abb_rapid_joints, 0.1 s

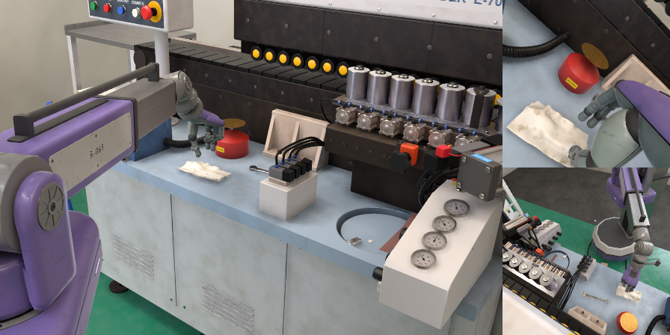R joints -72 85 212 -20 -51 33, 331 755 115, 2 2 -100, 68 73 3, 33, tips 15 23 122, 24 72 123, 6 72 123, -8 31 78, -18 32 70. Torso joints 491. Camera 297 -590 669, 11 90 -41, 99 -11 2
MoveAbsJ [-72.1,85.2,212.5,-20.1,-50.7,33.2], vmax, fine, tool0;
g_MoveTo 33.5;
Set_thumb [14.7,23.4,121.9];
Set_index [23.9,71.8,122.7];
Set_middle [6.1,72.0,122.7];
Set_ring [-8.2,31.0,78.3];
Set_little [-17.9,32.4,70.1];
Set_torso [491.2];

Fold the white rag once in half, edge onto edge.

MoveAbsJ [-71.4,84.9,213.7,-18.5,-50.5,30.9], vmax, fine, tool0;
g_MoveTo 36.0;
Set_thumb [14.7,21.4,121.9];
Set_index [23.9,73.8,122.7];
Set_middle [6.1,74.0,122.7];
Set_ring [-8.2,30.8,77.6];
Set_little [-17.6,32.8,71.0];
